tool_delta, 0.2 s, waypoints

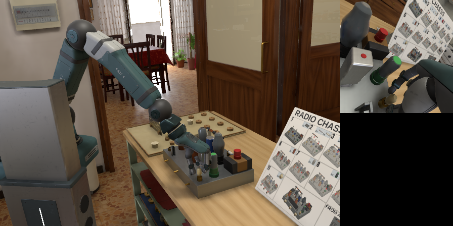R 55 514 916, 0 100 -1, 92 0 -38, 8, tips 9 30 124, 24 61 125, 6 45 70. Base. Camera 1422, -3 32 95, 100 8 0

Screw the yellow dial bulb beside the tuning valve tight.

R500500500500501500492t495507500i504494500m500500499 B500500500
